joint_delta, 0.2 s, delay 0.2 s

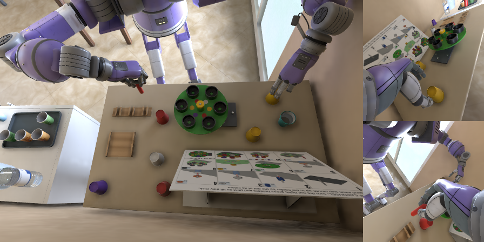R joints 129 65 -80 125 124 -73 -43, 366 -133 157, 0 0 -100, -21 98 0, 8, tips 15 34 124, 23 57 125, 7 57 125, -10 41 57. L joints -26 96 61 103 115 -59 -38, 482 349 101, 0 0 -100, -65 76 0, 60, tips 15 -9 124, 24 -84 126, 6 -85 125, -10 -40 66. Torso joints 312. Camera 782 16 721, -39 -4 -92, 20 97 -13

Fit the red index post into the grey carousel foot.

R564380467471325602875492t501517494i499491497m499490495r500502499 L499500499500500502499499t500500500i500500500m501500500r500500500 T501
